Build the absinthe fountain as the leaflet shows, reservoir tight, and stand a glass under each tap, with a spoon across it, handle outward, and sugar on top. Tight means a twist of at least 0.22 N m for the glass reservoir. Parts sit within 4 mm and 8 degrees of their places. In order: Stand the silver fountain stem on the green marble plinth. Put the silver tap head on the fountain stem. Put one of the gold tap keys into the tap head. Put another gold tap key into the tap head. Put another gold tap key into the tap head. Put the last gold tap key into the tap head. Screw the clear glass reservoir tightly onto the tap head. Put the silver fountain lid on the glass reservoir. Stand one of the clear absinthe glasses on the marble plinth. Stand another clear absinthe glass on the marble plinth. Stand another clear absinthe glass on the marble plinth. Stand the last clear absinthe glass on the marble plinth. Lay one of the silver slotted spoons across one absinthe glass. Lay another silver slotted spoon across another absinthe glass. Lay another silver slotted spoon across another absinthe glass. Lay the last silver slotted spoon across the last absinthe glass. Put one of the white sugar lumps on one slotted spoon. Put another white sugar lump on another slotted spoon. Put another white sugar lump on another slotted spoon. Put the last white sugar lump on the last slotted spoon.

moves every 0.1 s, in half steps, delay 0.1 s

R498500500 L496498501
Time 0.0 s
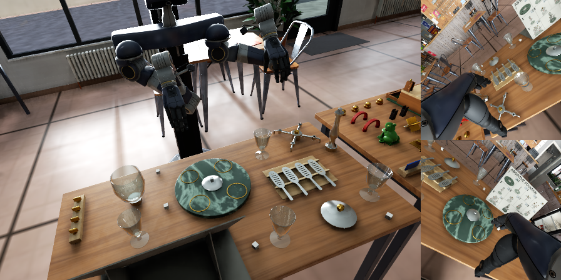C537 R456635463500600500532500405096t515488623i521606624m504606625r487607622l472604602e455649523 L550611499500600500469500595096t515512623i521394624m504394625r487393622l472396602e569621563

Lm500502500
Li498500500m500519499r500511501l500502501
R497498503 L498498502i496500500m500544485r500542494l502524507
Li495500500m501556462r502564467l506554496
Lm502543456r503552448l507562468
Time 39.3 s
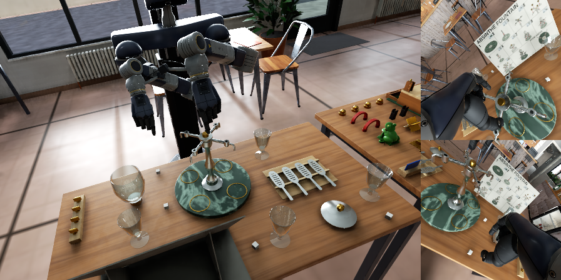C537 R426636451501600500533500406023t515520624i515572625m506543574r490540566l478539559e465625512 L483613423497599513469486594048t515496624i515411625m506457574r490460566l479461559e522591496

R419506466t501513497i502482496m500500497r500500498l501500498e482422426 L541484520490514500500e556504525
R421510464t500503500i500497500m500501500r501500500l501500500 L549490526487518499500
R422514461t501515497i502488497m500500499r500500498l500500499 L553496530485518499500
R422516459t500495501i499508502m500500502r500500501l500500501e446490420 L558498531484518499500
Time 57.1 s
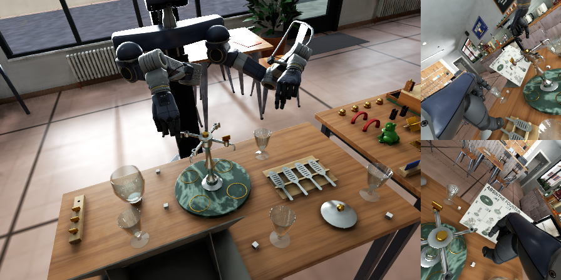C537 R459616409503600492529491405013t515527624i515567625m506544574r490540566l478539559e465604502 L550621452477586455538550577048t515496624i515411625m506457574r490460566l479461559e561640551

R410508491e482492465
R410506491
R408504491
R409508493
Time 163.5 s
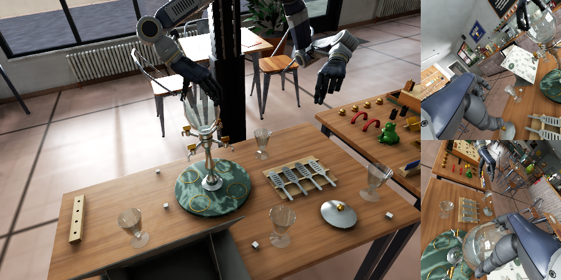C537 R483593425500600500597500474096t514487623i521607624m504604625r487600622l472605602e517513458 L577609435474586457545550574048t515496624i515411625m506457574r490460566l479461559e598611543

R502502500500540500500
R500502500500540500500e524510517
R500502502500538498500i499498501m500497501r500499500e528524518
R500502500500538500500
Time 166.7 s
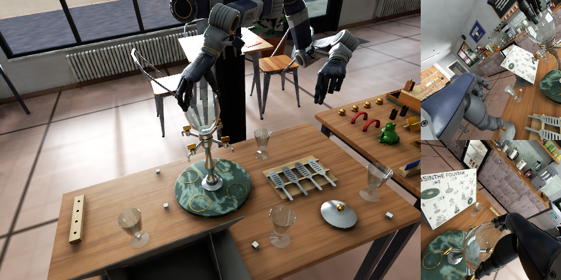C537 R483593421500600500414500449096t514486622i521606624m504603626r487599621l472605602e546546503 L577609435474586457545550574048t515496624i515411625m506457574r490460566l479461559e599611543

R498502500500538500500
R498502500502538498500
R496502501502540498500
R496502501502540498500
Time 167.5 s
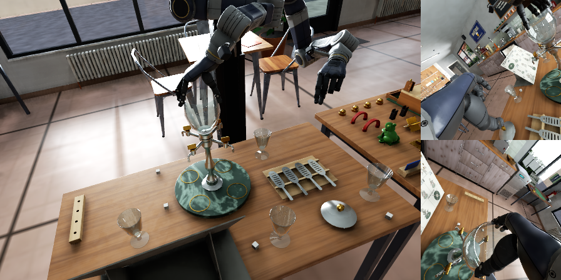C537 R482593421499600499400500505096t515487623i521606624m504603626r487599621l472605602e543550492 L577609435473586457545550574048t515496624i515411625m506457574r490460566l479461559e598611543

R498502500500538498500
R498502502502538498500e490480461
R498502502502540498500
R498502502502540498500t500509503i499495502m501498501r501500500
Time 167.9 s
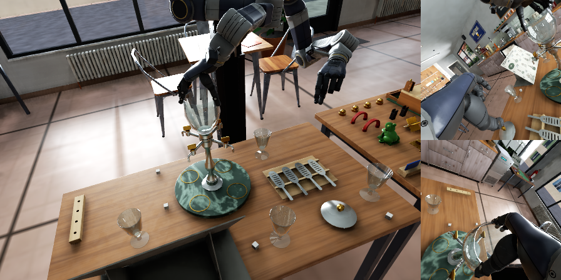C537 R481593421499600499406499534096t515487623i521606624m504603626r487599621l472605602e541549485 L577609435474586457545550574048t515496624i515411625m506457574r490460566l479461559e599611543

R496502501500538498500e484490463
R496502501500538498500
R497504503502540498500
R497504503502540498500e480484463
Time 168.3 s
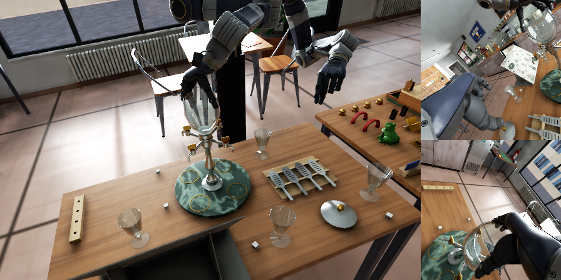C537 R481593421499600499417499556096t514486622i521606624m504604626r488600621l472605602e538547477 L577609435474586457545550573048t515496624i515411625m506457574r490460566l479461559e599611543

R497502503500538498500e482460465 Le502498498
R497504503500538498500e480450465
R497502503500540498500e476460466
R497504503502540500500t502507502i499495501r500498501e474460467 Le505500497
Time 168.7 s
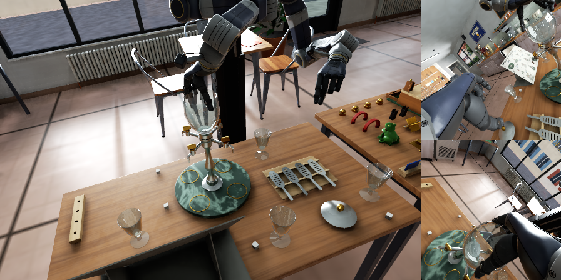C537 R481593422500600499440500580096t514487623i521607624m504604626r488600621l472605602e535540470 L577609435473586457545550574048t515496624i515411625m506457574r490460566l479461559e598611543

R498502502502538500500t502508503i499495502m501496500e473456467
R498502502500538498500e471460469
R497502503500540498500e474476473
R497502503500540500500e472476473
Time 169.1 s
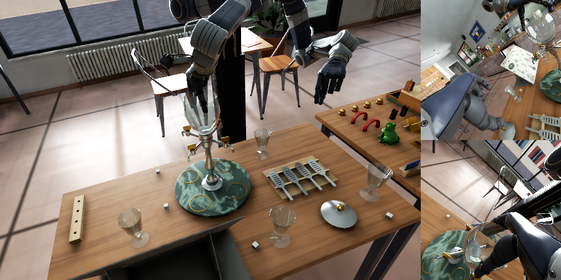C537 R480593422500600500466500594096t515487623i521607624m504604626r487600622l472605602e529531464 L577609435474586457545550574048t515496624i515411625m506457574r490460566l479461559e598611543

R497504503500538500500e472476475
R497502505500538498500
R499502504500540498500
R498502502500536500500e482498483
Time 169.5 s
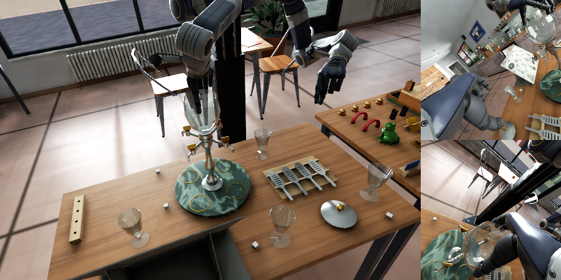C537 R480593423500600500495500600096t516487623i521607624m504604626r487600622l472605602e524527459 L577609435473586457545550574048t515496624i515411625m506457574r490460566l479461559e598611543

R498502502500528500500
R498502502500518498500
hold
Rt499508503r500499500
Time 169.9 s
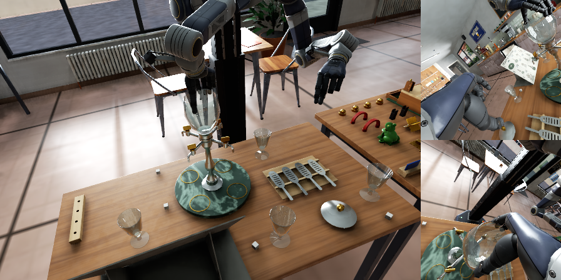C537 R481593423500600500513500599096t516487623i521607624m504604626r487600622l472605602e521526457 L577609435474586457545550574048t515496624i515411625m506457574r490460566l479461559e598611543

R498502500500500500500
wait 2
Rt500506502i500497501m500498500r500499500
Rt500501500i500499500m500499500r500499500
Rt500499500i500501499m500501500r500501500l500501499
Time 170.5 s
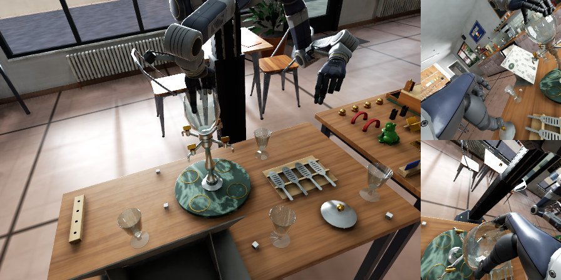C537 R480593423499600500513500599096t515484621i521607624m504604626r487600622l472605602e521526456 L577609435474586457545550574048t515496624i515411625m506457574r490460566l479461559e599611543

Rt500498500i500503498m500503499r500503500l500503498
Rt500496499i500505498m500504499r500504500l500505497
Rt500494496i500508496m500508496r500511497l500507495
Rt500491494i500509494m500511493r500515493l500506495
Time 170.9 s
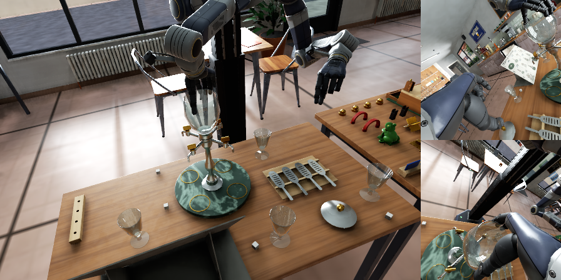C537 R481594423500600500513500599096t515481620i521610622m504608625r487604622l472609599e521526456 L577609435474586457545550574048t515496624i515411625m506457574r490460566l479461559e598611543

Rt499494495i500506495r500513493
Rt498497498l500504497
hold
Rt501501500
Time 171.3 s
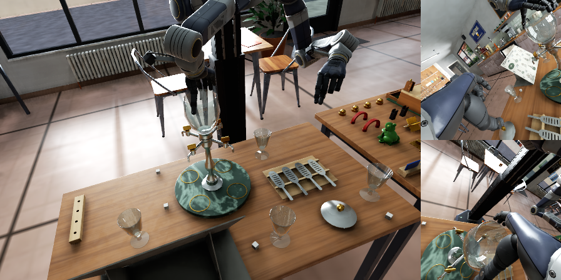C537 R480594423500600500513500599096t514474616i522617617m504618618r487618615l472613596e521526456 L577609435474586457545550574048t515496624i515411625m506457574r490460566l479461559e598611543

hold
hold
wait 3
Re496492499
Re491480498
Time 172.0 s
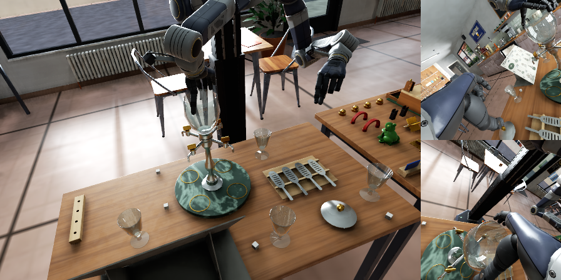C537 R480594423500600500513500599096t515475616i522617616m504618618r487619614l472615595e521526456 L577609435474586457545550574048t515496624i515411625m506457574r490460566l479461559e598611543

Re487472497
R498500502500496500500e487474499
R498500500500484500500
R498498498500468500500
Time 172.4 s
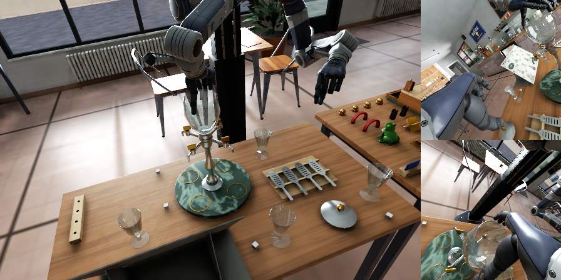C537 R480594423500600500510500599096t515475616i521617616m504618618r487619614l472615594e519521456 L577609435474586457545550574048t515496624i515411625m506457574r490460566l479461559e598611543

R500498498500448500500e523500520
R500498500500434500500
R500498500500430500500
R500498500500430500500
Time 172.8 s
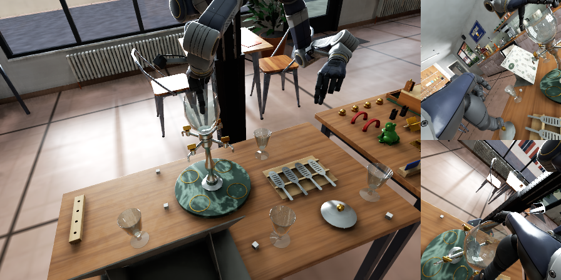C537 R480594422500600500470500595096t515475616i521617616m504618618r487619614l472615594e524521461 L577609435474586457545550574048t515496624i515411625m506457574r490460566l479461559e598611543

R502498498500430500500
R502500498498428500500
R502500500498428500500
R502500500500430500500e540524561
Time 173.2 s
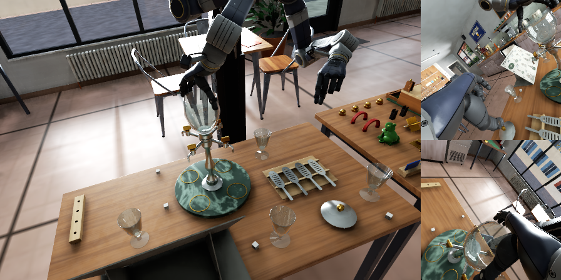C537 R481594421500600500425501566096t515475616i521617616m504618618r487619614l472615594e532522471 L577609435474586457545550574048t515496624i515411625m506457574r490460566l479461559e598611543

R502500500500430502500e538534563
R502500500500428502500e534532564
R502498500500428500500e530530563
R500500502500430500500e523526560
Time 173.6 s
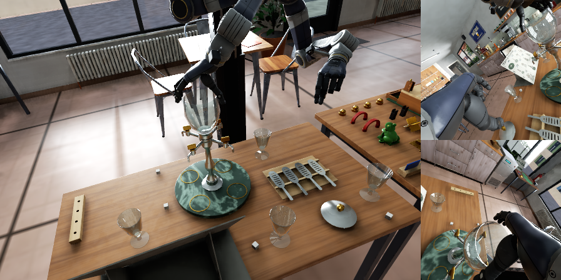C537 R482594421500600500403500525096t515475616i521617616m504618618r487619614l472615594e540527485 L577609435474586457545550574048t515496624i515411625m506457574r490460566l479461559e599611543

R500500502500430500500e516520558
R502500502500430500500e513516552
R503498503500430500500e510516547
R503498503500428500500e508516537 Le498496500
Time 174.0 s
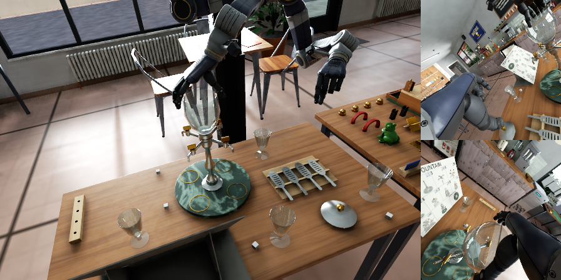C537 R483594421500600500406500465096t515475616i521617616m504618618r487619614l472615594e545531498 L577609435474586457545550574048t515496624i515411625m506457574r490460566l479461559e599612543

R501500504500428500500e505514525
R501500504500428500500e503506512
R501502506500428500500e500498498
R501500506500428500500e498500482
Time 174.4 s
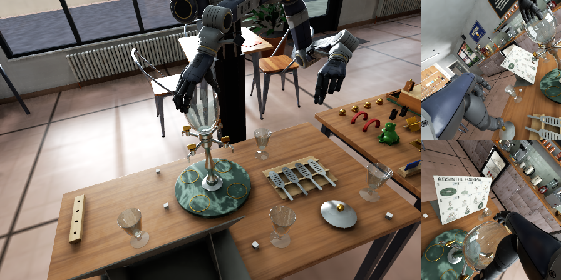C537 R484594422500600501437501422096t515475616i521617616m504618618r487619614l472615594e546533504 L577609435473586457545550574048t515496624i515411625m506457574r490460566l479461559e599612543

R499500506500428500500
R499500504500428498500
R499500504500428498500
R499498504498428500500
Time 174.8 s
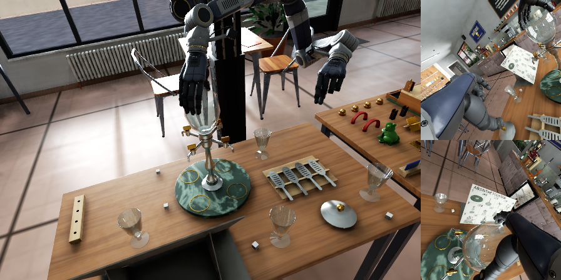C537 R484594422500600501486501401096t515475616i521617616m504618618r487619614l472615594e544532497 L577609435473586457545550574048t515496624i515411625m506457574r490460566l479461559e599611543

R499498504498428500500
R497500505500428500500
R495500507502426498500e458498409
R495500507502426498500e451482414
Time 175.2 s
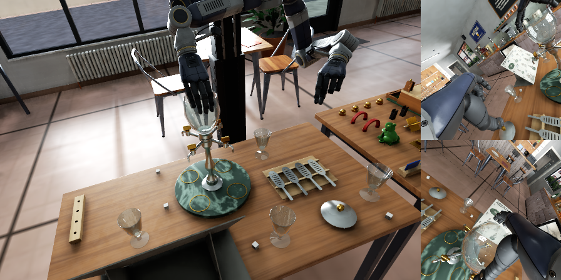C537 R484594423499600500539500408096t515475616i521617616m504618618r487619614l472615594e539533480 L577609435473586457545550574048t515496624i515411625m506457574r490460566l479461559e599611543

R495500507502428498500e452484426
R495500505502428500500e454492436
R495500505502428500500e452476447
R495500505502428498500e448450456
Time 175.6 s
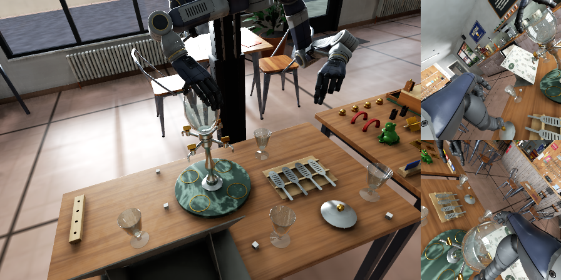C537 R483594424499600500581501442096t515475616i521617616m504618618r487619614l472615594e529531464 L577609435474586457545550574048t515496624i515411625m506457574r490460566l479461559e599611543

R495500505500430498500e450448466
R495498505500430500500e455456473
R495498503500428500500e462470477
R494500501500432500500e468476482
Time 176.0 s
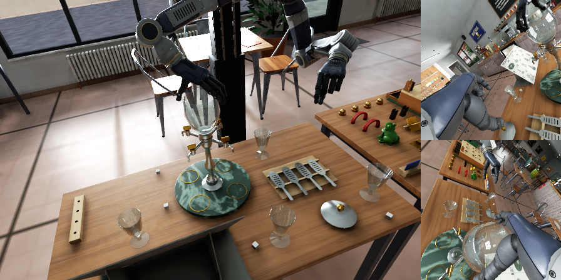C537 R482594425500600501599500485096t515475616i521617616m504618618r487619614l472615594e519520456 L577609435474586457546550574048t515496624i515411625m506457574r490460566l479461559e599611543

R494500501500446500500
R497498503500462500500e490500492
R498498502500480500500
hold
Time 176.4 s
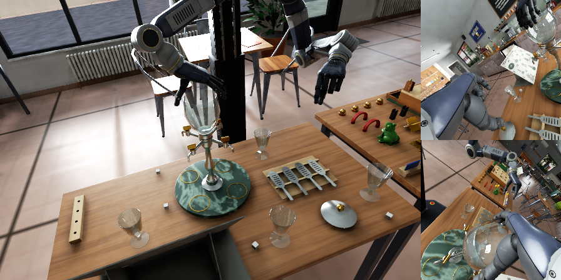C537 R481594424500600500596500528096t515475616i521617616m504618618r487619614l472615594e514518454 L577609435474586457545550574048t515496624i515411625m506457574r490460566l479461559e598611543

hold
Rt500501500i500502499l500499501
Rt500506503i500497502m500496503r500496503l500495504
hold
Rm500496503r500495503l500495504
